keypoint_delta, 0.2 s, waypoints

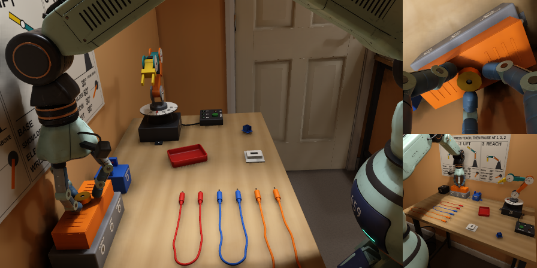R -236 328 454, 0 100 0, -88 0 -48, 33, tips 0 -25 146, 21 12 146, -21 13 146. Base. Camera 433, -3 43 90, 100 6 0

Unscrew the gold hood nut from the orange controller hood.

R500500500510500484490500516t500499500i500500500m499500500 B500500500
